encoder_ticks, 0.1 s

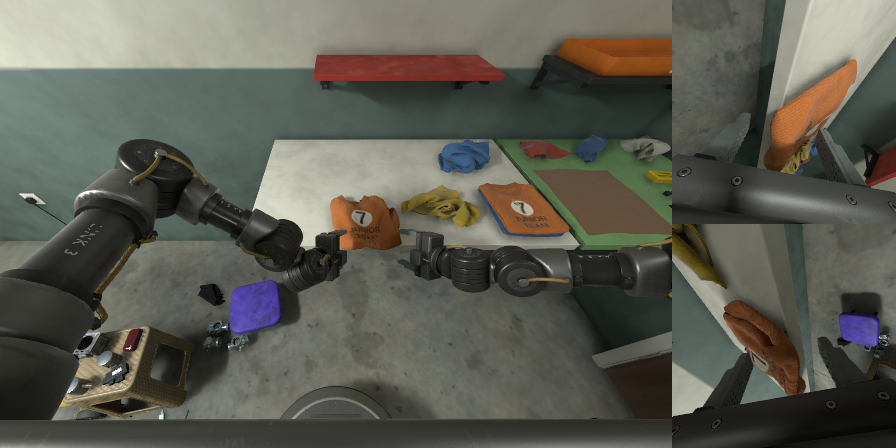R joints 70 53 -111 123 3 -43 10, 531 -193 836, 70 41 -59, -64 -1 -77, 78. L joints 86 10 -126 113 -18 -64 60, 531 -18 834, 71 -40 -58, 64 0 77, 78. Torso joints 701. Base. Head 0 49. Camera 128 0 1394, 66 0 -75, 0 -100 0
2847,2655,782,3443,2087,1559,2160,78,3032,2160,614,3331,1848,1322,2730,78,701,0,0,2048,2047,2602

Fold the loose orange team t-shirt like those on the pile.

2857,2633,786,3408,2070,1576,2182,78,3024,2164,625,3291,1874,1360,2690,78,700,0,0,2048,2047,2602
